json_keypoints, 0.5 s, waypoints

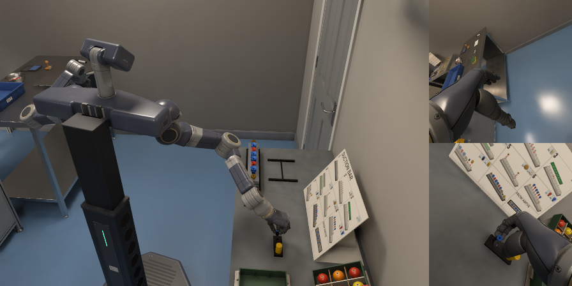R 79 -684 907, 0 -1 -100, 42 -91 1, 7, tips 15 36 123, 24 58 125, 6 58 124, -10 40 61, -21 40 55. L 425 449 1185, 0 0 -100, -82 -57 0, 96, tips 15 12 123, 21 -106 124, 4 -106 125, -13 -107 122, -28 -104 102. Base. Camera -927 -802 2023, 77 30 -56, 35 -94 -2
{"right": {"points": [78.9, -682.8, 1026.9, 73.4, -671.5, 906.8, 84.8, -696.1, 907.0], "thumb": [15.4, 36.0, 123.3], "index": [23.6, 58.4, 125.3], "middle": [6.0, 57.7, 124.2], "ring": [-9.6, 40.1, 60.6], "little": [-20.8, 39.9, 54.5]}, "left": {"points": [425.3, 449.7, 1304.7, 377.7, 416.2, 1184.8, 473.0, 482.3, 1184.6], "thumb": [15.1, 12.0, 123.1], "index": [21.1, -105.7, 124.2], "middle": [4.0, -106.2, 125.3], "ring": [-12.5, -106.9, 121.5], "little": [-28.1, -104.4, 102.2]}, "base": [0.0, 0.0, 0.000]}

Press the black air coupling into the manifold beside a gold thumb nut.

{"right": {"points": [157.0, -628.1, 1060.0, 153.2, -619.6, 939.9, 161.8, -637.7, 940.1], "thumb": [17.2, 53.7, 116.5], "index": [21.7, 48.6, 121.8], "middle": [5.7, 49.2, 120.1], "ring": [-9.6, 41.0, 56.8], "little": [-21.2, 41.0, 51.2]}, "left": {"points": [425.6, 450.7, 1304.3, 377.9, 417.0, 1184.4, 473.2, 483.2, 1184.1]}, "base": [-0.5, 0.2, 0.000]}
